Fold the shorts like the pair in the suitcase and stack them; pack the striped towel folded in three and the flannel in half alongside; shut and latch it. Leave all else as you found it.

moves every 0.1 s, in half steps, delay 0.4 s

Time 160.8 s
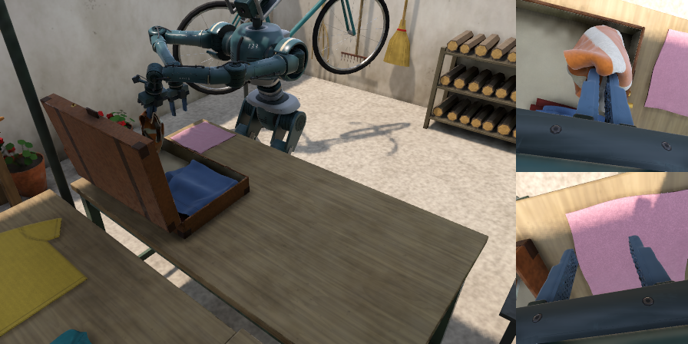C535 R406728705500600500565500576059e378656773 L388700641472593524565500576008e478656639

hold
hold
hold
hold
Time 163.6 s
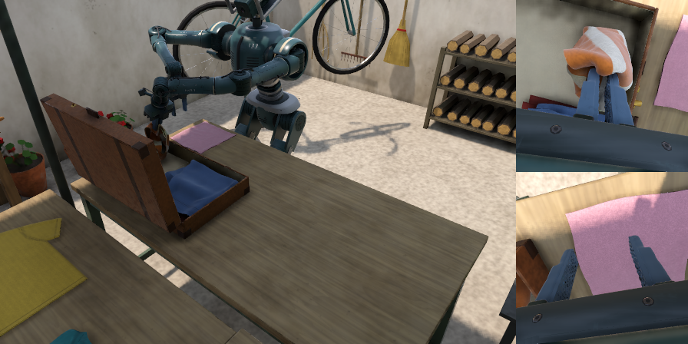C535 R406728705500600500565500576059e378656773 L393713637472593524565500576008e483663633

L522524484
L520526485
L519526486
L519528486e521506487
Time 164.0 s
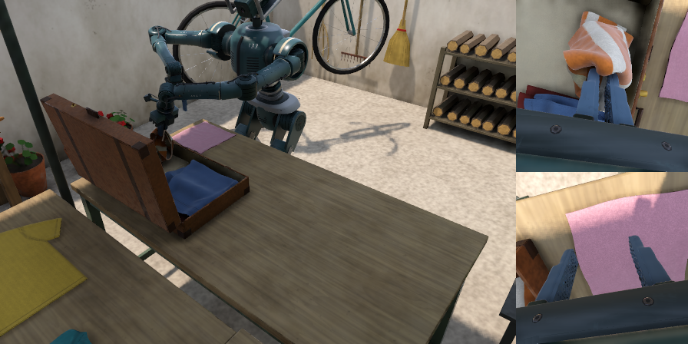C535 R406728705500600500565500576059e378656773 L399717633472593524565500576008e489665628

L518526484501500503500
R500500500 L515526485
L516526487
L515526491
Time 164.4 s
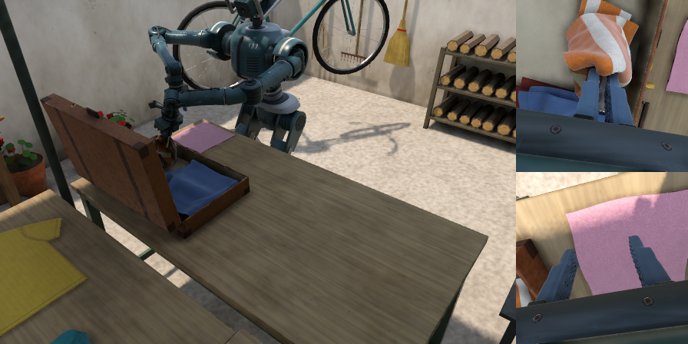C535 R406729705500600500565500576059e378656773 L403723630472593525565499576008e493669624

L514526489
L511526490
L510524491502500501500
L509522493
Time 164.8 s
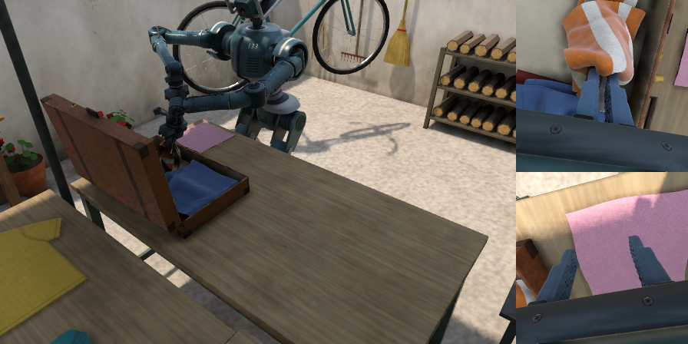C535 R406729705500600500565500576059e378656773 L407728627471592525565500576008e497671622

L509522493
L508522492
L507520494501500503500
L506520496
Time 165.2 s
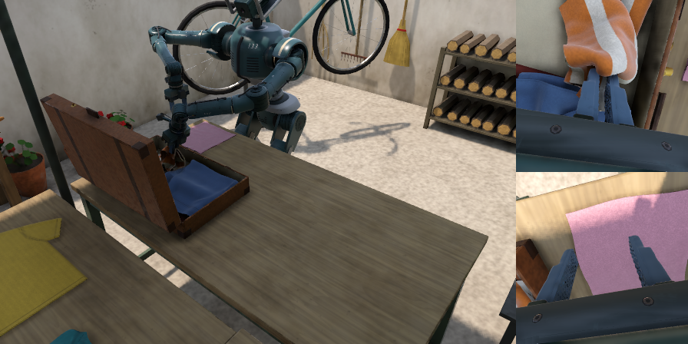C535 R406729705500600500565500576059e378656773 L409734625470592526565499576008e499674621

L506520496
L504518495
L504516495
L503512497
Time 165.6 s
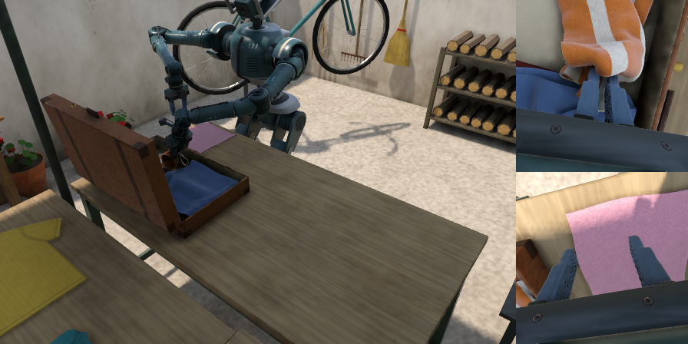C535 R406729705500600500565500576059e378656773 L411738623469591527565500576008e501677621

hold
hold
hold
hold
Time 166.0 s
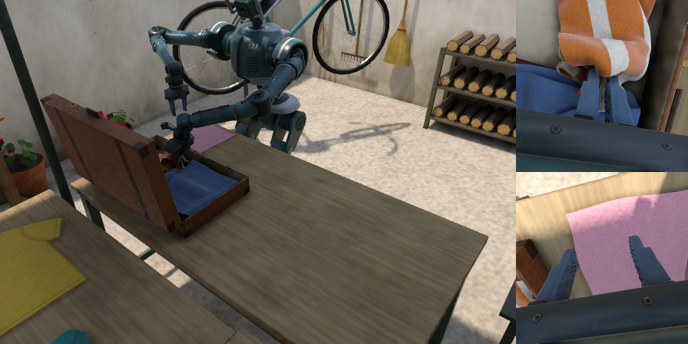C535 R406729705500600500565500576059e378656773 L412742623469591527565500576008e502679621

L502502496
L505506493
L510510491
L510512491
L508514491
L507518494
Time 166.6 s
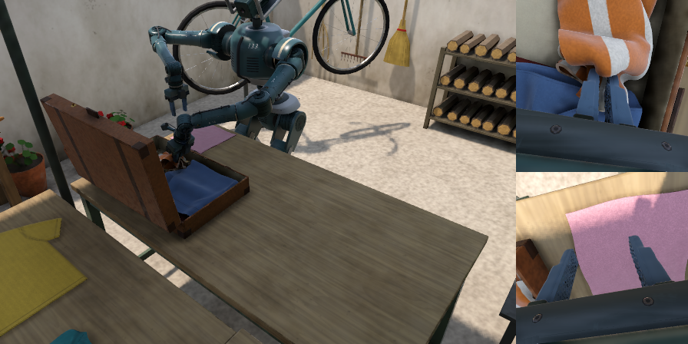C535 R406729705500600500565500576059e378656773 L412743622469591527565500576008e502679621

L506518496
L503518497
L501516498
L500514500
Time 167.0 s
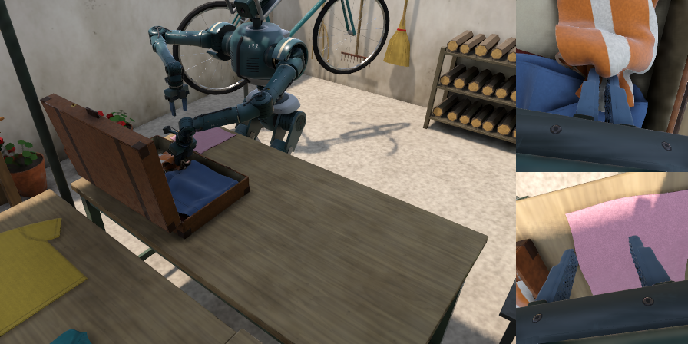C535 R406729705500600500565500576059e378656773 L414745620469591527565500576008e504681620

hold
hold
hold
hold
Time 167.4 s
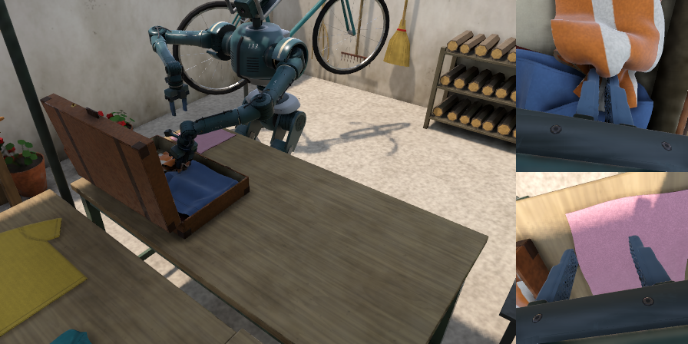C535 R406728705500600500565500576059e378656773 L415748620469591527565500576008e504683621

hold
L502508501500500500510
L502508501500500500507
hold
L501506503501500498500
L502506501501500498497
hold
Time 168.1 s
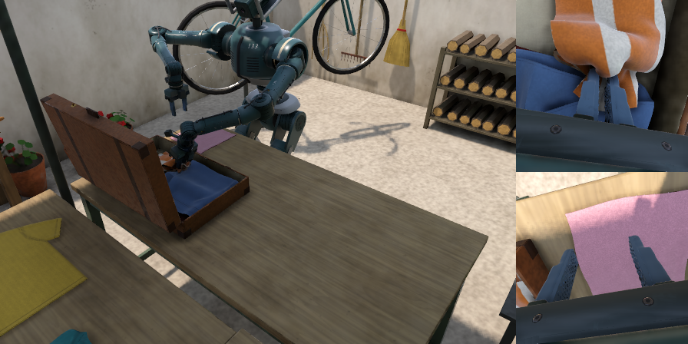C535 R406729705500600500565500576059e378656773 L415749620468591527565500576015e504683621

L500506500500500500516
hold
hold
hold
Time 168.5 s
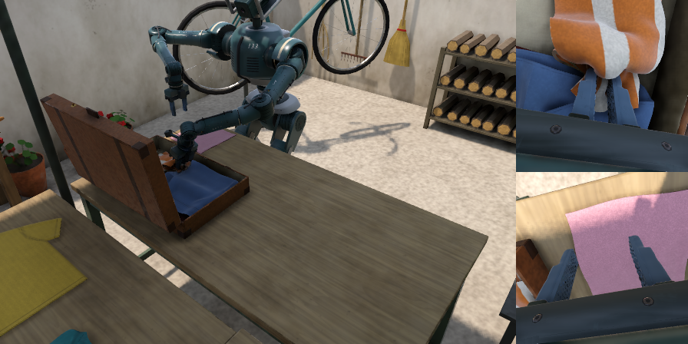C535 R406729705500600500565500576059e378656773 L415749620469591527565500576014e504683621

L502506501501500498515
hold
hold
hold
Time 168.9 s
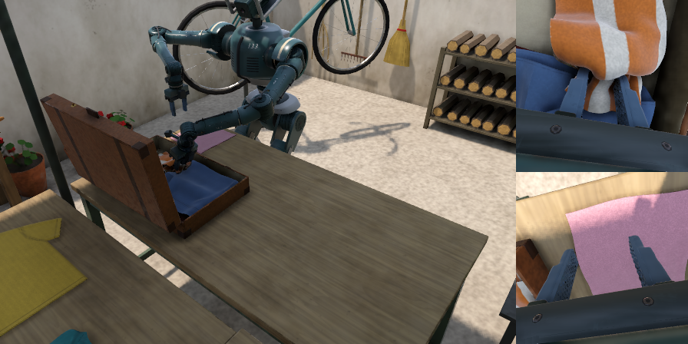C535 R406729705500600500565500576059e378656773 L414749620468591527565500576030e504683621

L499502502500500500515
hold
L500504500
hold
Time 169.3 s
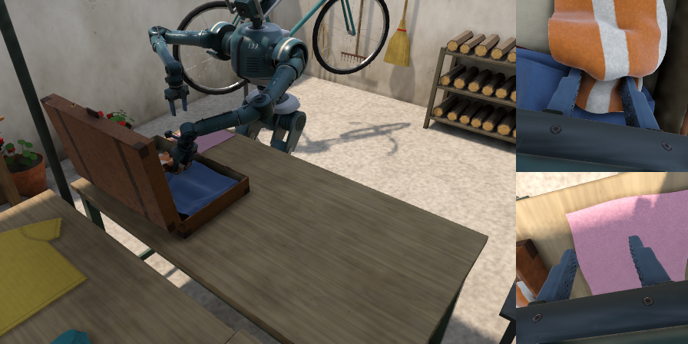C535 R406729705500600500565500576059e378656773 L415750620469591527565499576044e504683621

L500502500498500499516
hold
L500502500500500500500
hold
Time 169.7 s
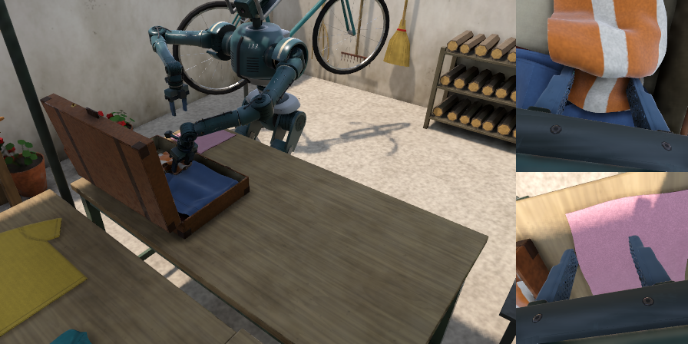C535 R406729705500600500565500576059e378656773 L415750620469591527565499576059e504684621

hold
hold
L502494496498500499500e500488496
L504484495497500497500
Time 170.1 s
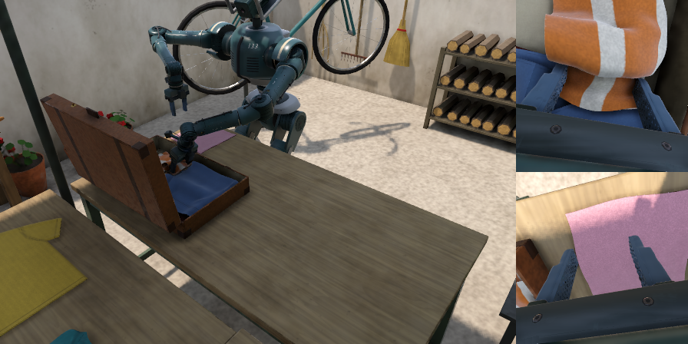C535 R406729705500600500565500576059e378656773 L415750620469591527565500576075e504683621

L507476494497500497500
L506472496497500497500
L504466495496500494500
L504460495492500492500
L504454500490500489500
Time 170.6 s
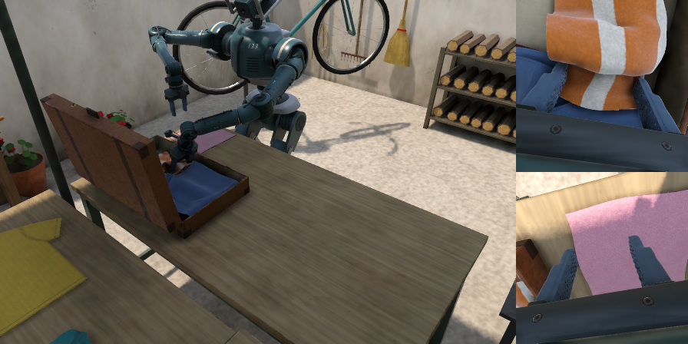C535 R406729705500600500565500576059e378656773 L415749619470592526565500576075e504682620

L504452502489500486500
L501452507487500484500
L502454510487500484500
L501456513487500484500e478458510
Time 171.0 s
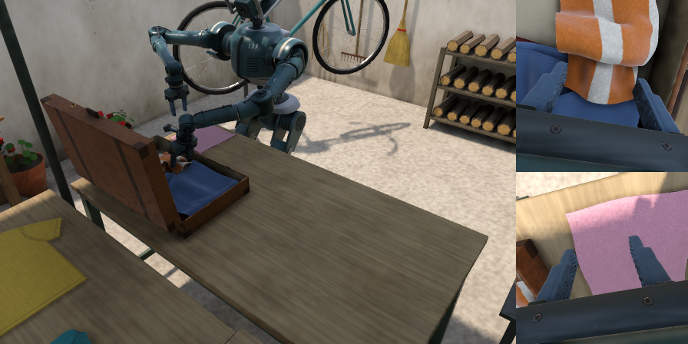C535 R406729705500600500565500576059e378656773 L416742618474594522565500576075e504677619

L500460515489500486500
L497466516490500489500
L498472514491500490500
L496476514495500491500
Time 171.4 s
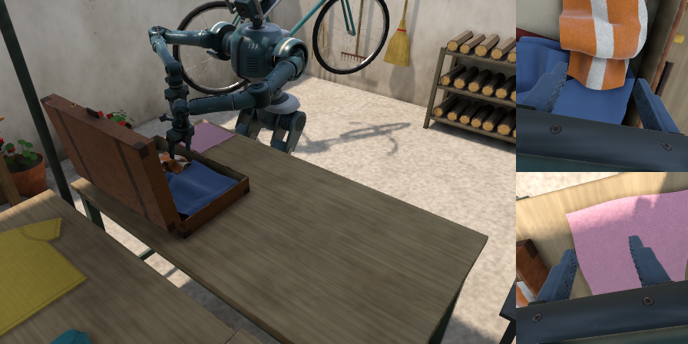C535 R406729705500600500565500576059e378656773 L417731620484598514564500576075e501669620

L497482512496500494500
L498488505497500497500
hold
L500500500
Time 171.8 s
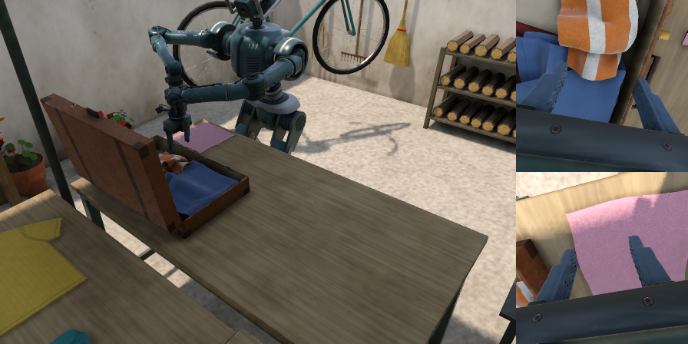C535 R406729705500600500565500576059e378656773 L417724623493600506564500577075e496663622

hold
hold
hold
L498502499499492502500
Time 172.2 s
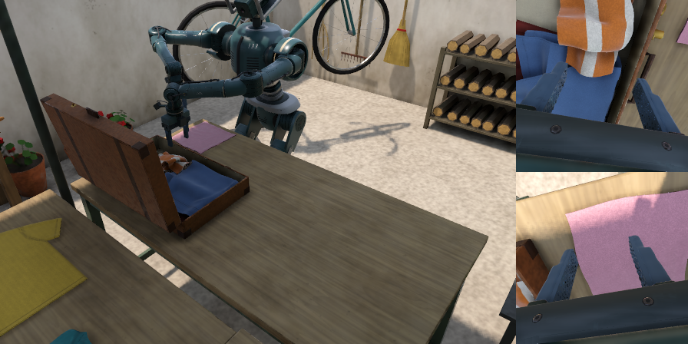C535 R406729705500600500565500576059e378656773 L416721624496600504564500577075e494661623

L496504498499484502497
L496504498501480503500
L495504498500480504500
L495504498498478504500
L495504498498478504500
L495504498500476504500
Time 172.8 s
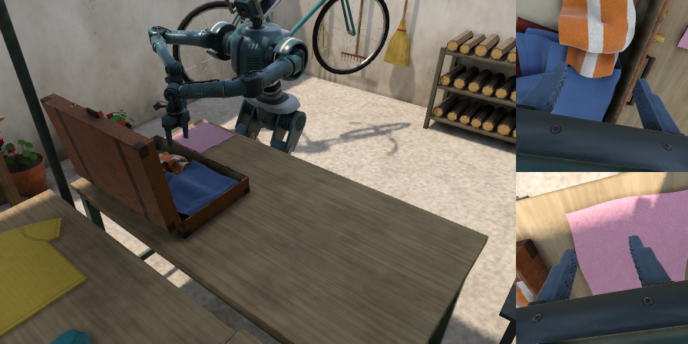C535 R406729705500600500565500576059e378656773 L416721624495600503560500580073e494661623

L495504496499474506496
L493504495499472506500e506494496
L493506497500470504495
L493504497499468506500
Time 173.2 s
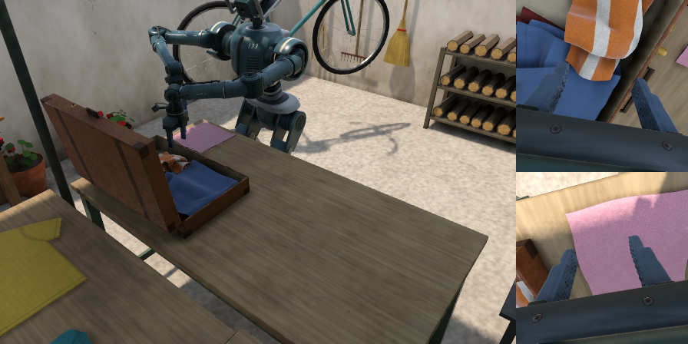C535 R406729705500600500565500576059e378656773 L415722624492600502546502589072e495662623

L493506497499468506500
L493506495499466506500
L493506497499466506496
L493506497498466505500
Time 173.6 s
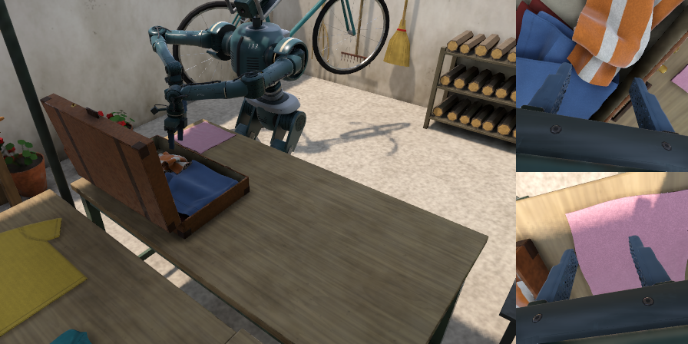C535 R406729705500600500565500576059e378656773 L414723623488599500527504596067e495661622

L493506495499464506500
L492506494499464506500
L492506494499466506496e499496502
L493506497499466506500
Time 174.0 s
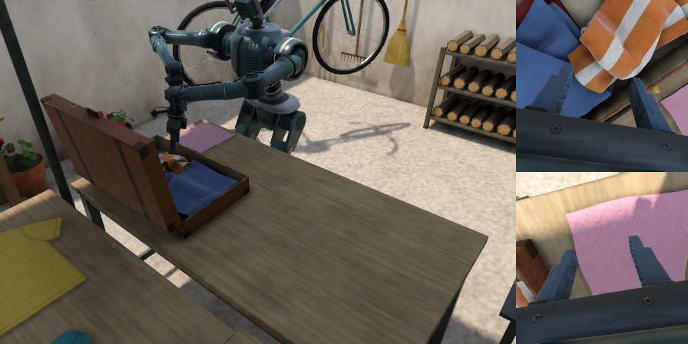C535 R406729705500600500565500576059e378656773 L412724622484599496504504600063e496662622

L495504496499466506500
L493504495499470506500
L493506495498470504497
L495506496498472504500
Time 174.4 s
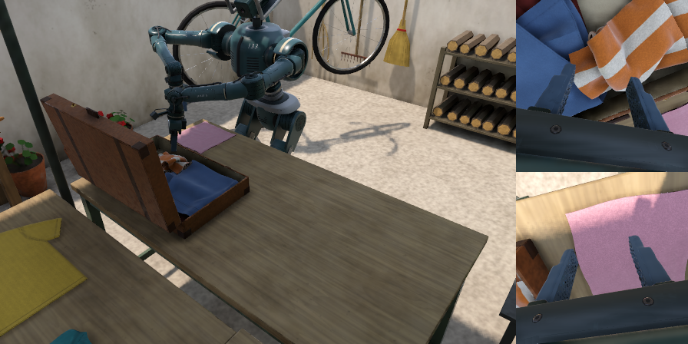C535 R406729705500600500565500576059e378656773 L410726621481598491475505597059e496662622

L495504496499472506500
L495504496499474506500
L497504497500476504497
L497504497499478502500
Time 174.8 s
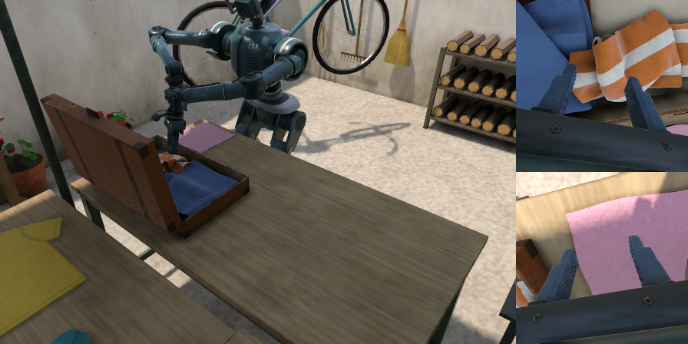C535 R406729705500600500565500576059e378656773 L409727620480597485453504588056e495663623

L496504498498480504500e491498505
Re500492500 L496504498498480504500
L497502497500482504500
L499500497501490503500
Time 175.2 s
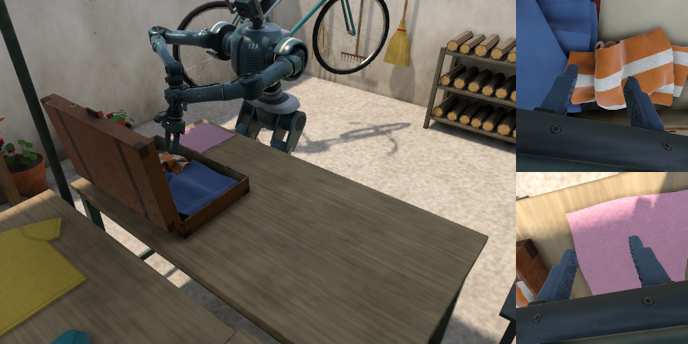C535 R406729705500600500565500576059e378656773 L408728619480596481436502577053e494663624

L498502499500496500500
hold
hold
L500506500
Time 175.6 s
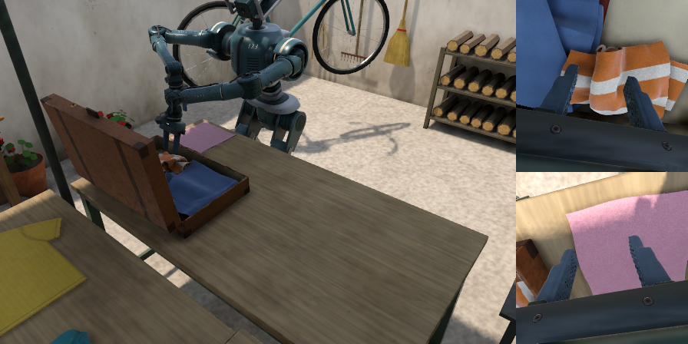C535 R406729705500600500565500576059e378655773 L407728619481596478425500567053e492663625

L499512497
L499518497
L497522497
L497526497
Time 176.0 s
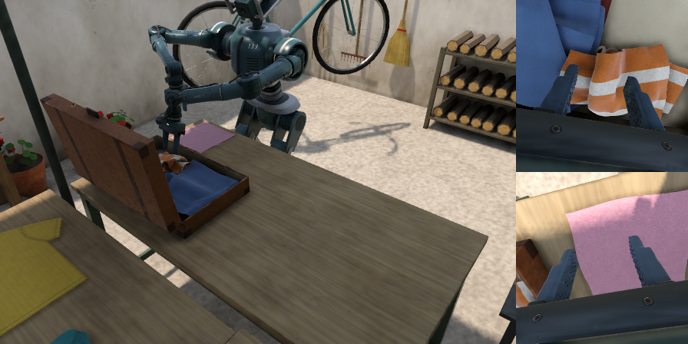C535 R406729705500600500565500576059e378655773 L407729619481596477424500565053e492664625

L496530494
L497532492
L496532494
L495528496
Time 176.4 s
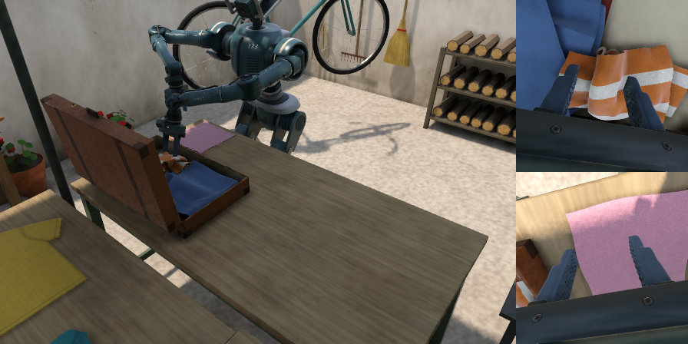C535 R406729705500600500565500576059e378655773 L407732618481596478424500565053e491666625

L497524497e495506507
L498518495
L499514497
hold
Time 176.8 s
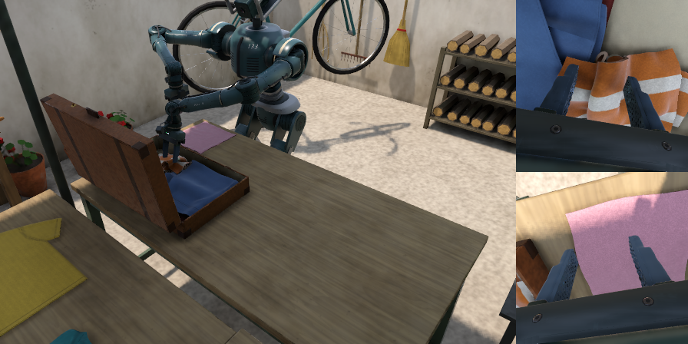C535 R406729705500600500565500576059e378655773 L406739617481596478424500565053e490670627

L500502500
hold
hold
hold
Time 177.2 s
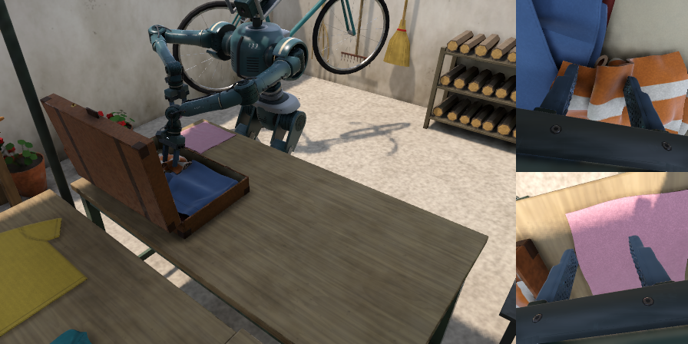C535 R406729705500600500565500576059e378655772 L405743616481596478424500565053e489671628

L500500500500500500473
hold
hold
hold
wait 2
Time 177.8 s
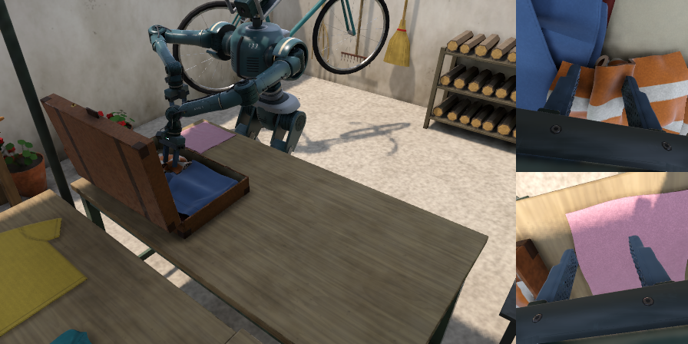C535 R406729705500600500565500576059e378655772 L405743616481596478424500565044e489671628

L500500500500500500490
L500500500500500500490
L500500500500500500490
L500500500500500500492
L500500500500500500492
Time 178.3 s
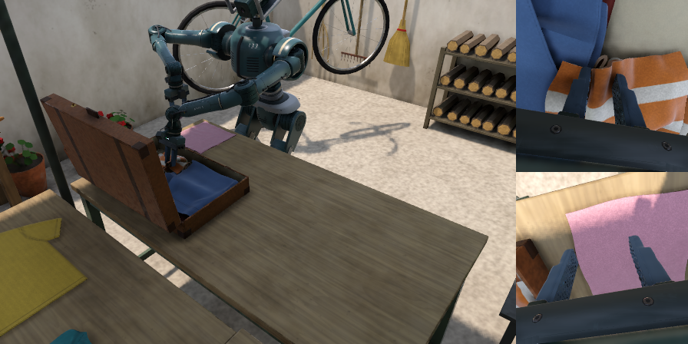C535 R406729705500600500565500576059e378655772 L405743616481596478424500565026e489671628

hold
hold
hold
hold
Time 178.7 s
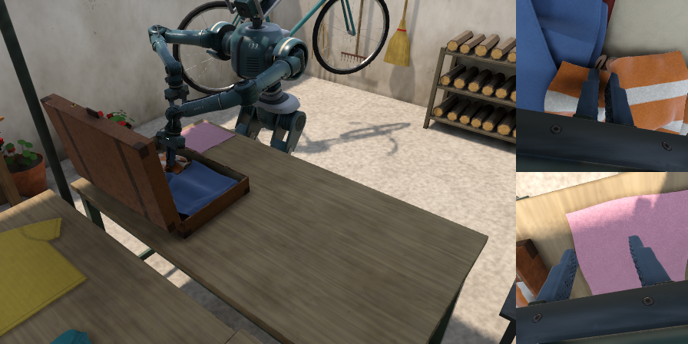C535 R406729705500600500565500576059e378655772 L405743616481596478424500565008e489671628

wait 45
L496486505498500504500
L493472512496500505500
L489466515496500505500
L490466513497500503500
L490462513497500503500
L491462516494500504500
L491460516494500504500
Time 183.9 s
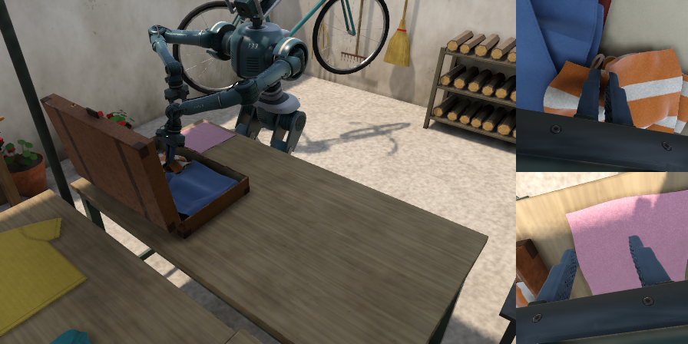C535 R406729705500600500565500576059e378655772 L405741617479595476424500565008e489670628

L492460514496500505500
L492456514495500507500e499470497
L494454513493500506500
L494450513493500506500
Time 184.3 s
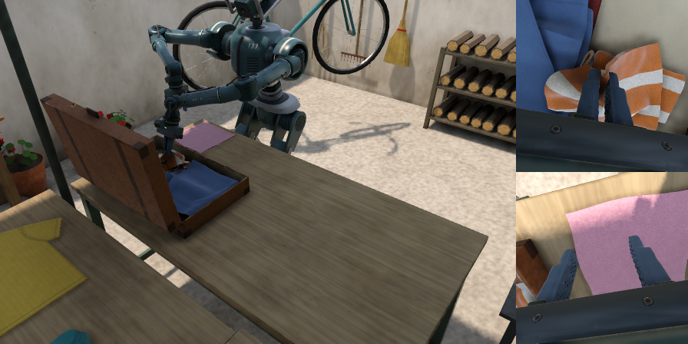C535 R406729705500600500565500576059e378655772 L403733620477593473424500565008e489666627

L494450513493502506500
L494446513492502508500
L495442511492504509500
L498440510490504509500
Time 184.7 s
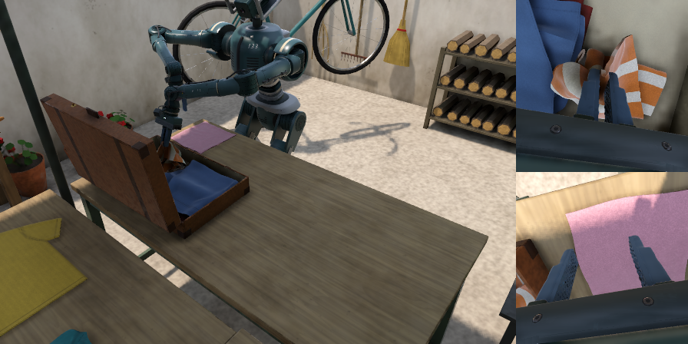C535 R406729705500600500565500576059e378655773 L401723623473591469424500565008e489660627

L498438510490504509500e507464499
L495436511490504509500e508460501
L495434511489504510500e511462500
L498432510489504510500e511464500
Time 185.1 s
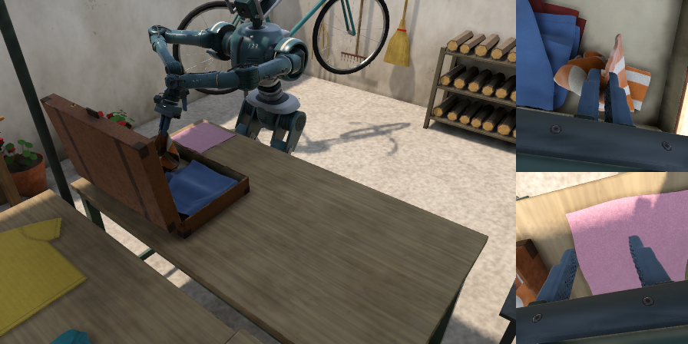C535 R406729705500600500565500576059e378655773 L400712626467587464425499567008e491654626

L500432511491504511500e511466500
L500432511489504510500e513466501
L500432509489504510500e510470502
L500432509489504510500e512468503
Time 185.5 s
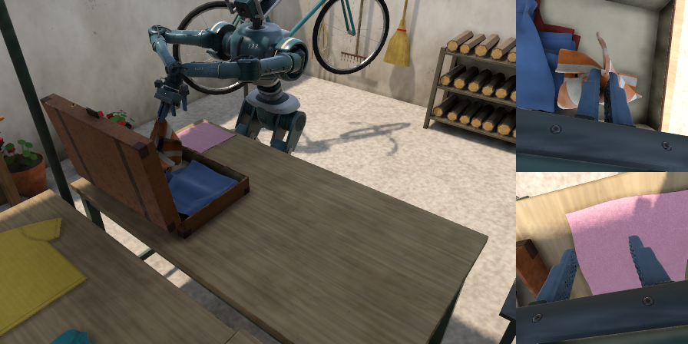C535 R406729705500600500565500576059e378655773 L399698628460582458427500569008e492646626

L503434508490504509500e514468504
L503434508492504509500e514470502
L505436509492506508500e514472502
L508440508493504506500e516472503
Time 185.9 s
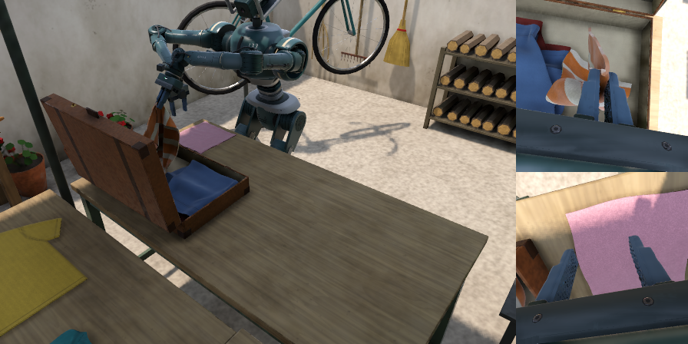C535 R406729705500600500565500576059e378655773 L399683630453575453429500571008e495639626

L508442506495504507500e516474503
L509444504495504507500
L509446504495504507500
L511448505495504507500
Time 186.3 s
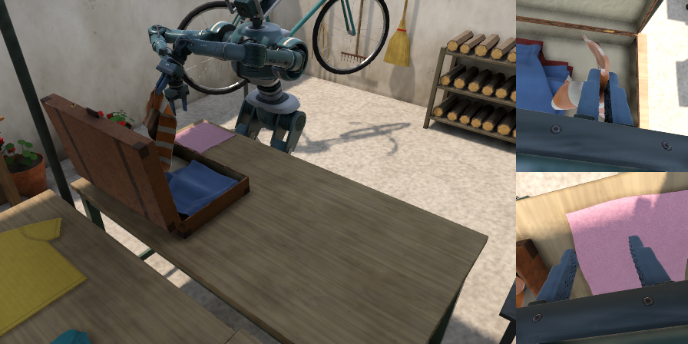C535 R406728705500600500565500576059e378655773 L400669632446568450432500573008e498633627

L511450505496504505500
L510452502496504505500
L510456502496502505500
L512458503496502505500
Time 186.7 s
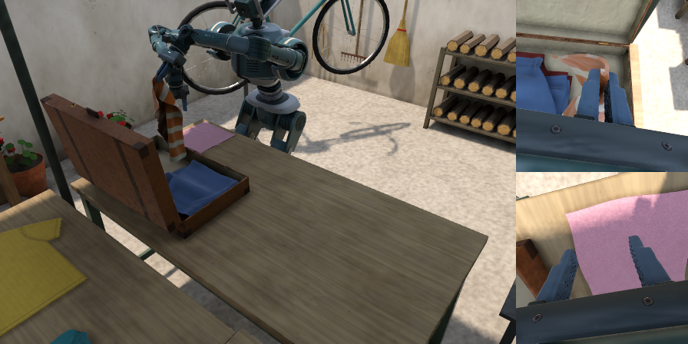C535 R406729705500600500565500576059e378655773 L402657633442563449434500575008e502628627

L512460503496504505500e518480504
L511462500496504505500
L511462500496502505500
L510464502497502503500
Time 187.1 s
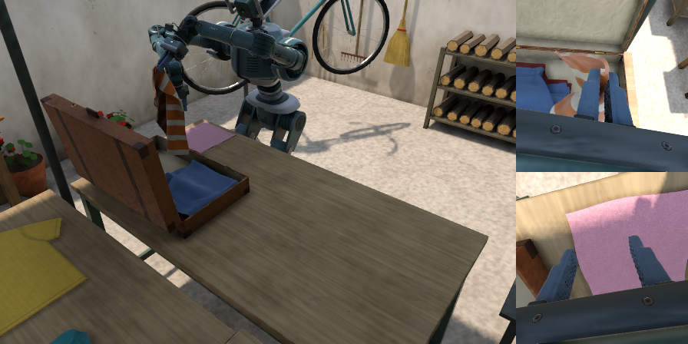C535 R406729705500600500565500576059e378655773 L404647634438559449436500577008e505624627

L510466502498502504500
L507478499
hold
hold
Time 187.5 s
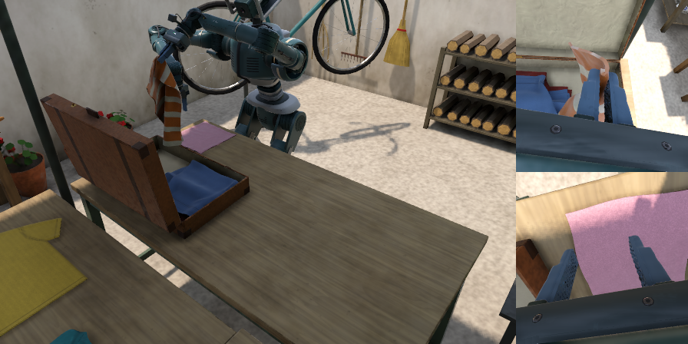C535 R406729705500600500565500576059e378655773 L407638634435556448438500578008e508621628

L499500502
hold
hold
hold
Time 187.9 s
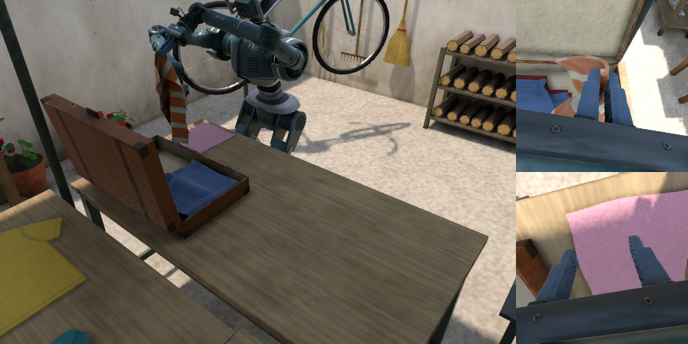C535 R406729705500600500565500576059e378655773 L408633634434554449438500579008e510619628

L499500502
hold
hold
hold
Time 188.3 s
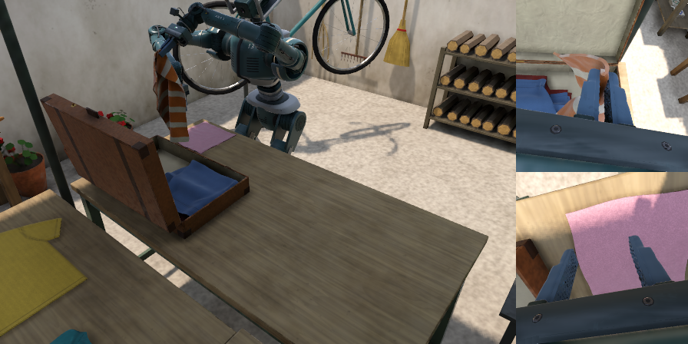C535 R406729705500600500565500576059e378655773 L408633635434554448438500579008e510619628

hold
hold
hold
hold
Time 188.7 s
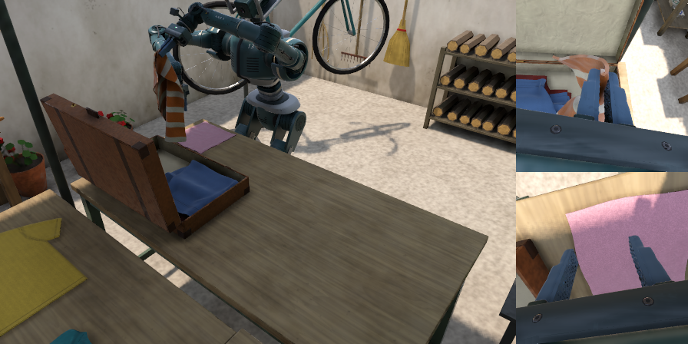C535 R406729705500600500565500576059e378655773 L408633635434554448438500579008e510619628

hold
hold
hold
hold
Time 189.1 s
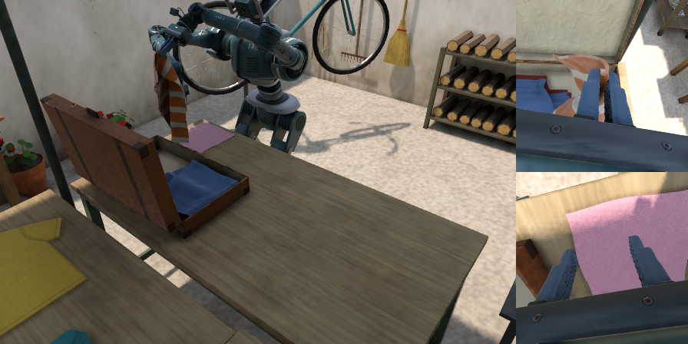C535 R406729705500600500565500576059e378655773 L408633635434554448438500579008e510619628

hold
hold
hold
hold
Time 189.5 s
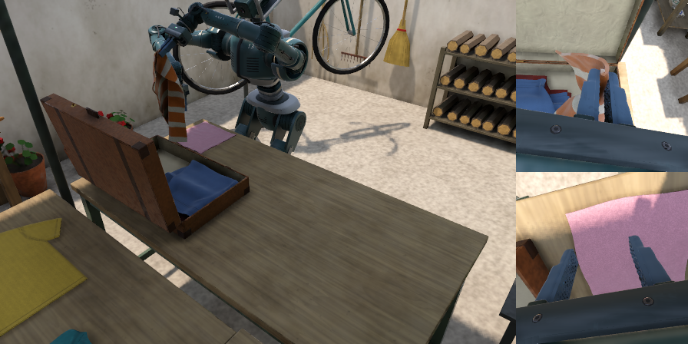C535 R406729705500600500565500576059e378655773 L408633635434554448438500579008e510619628

hold
hold
hold
hold
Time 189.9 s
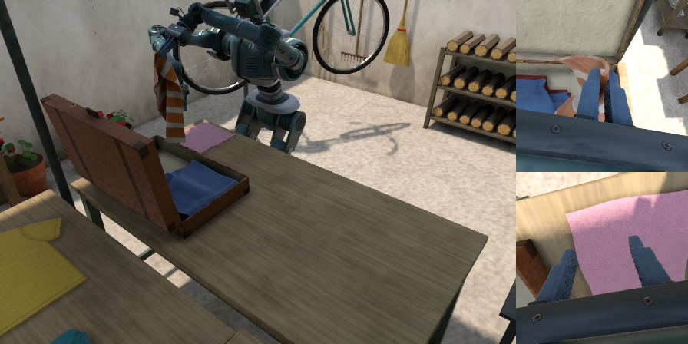C535 R406729705500600500565500576059e378655773 L408633635434554448438500579008e510619628

hold
hold
hold
hold
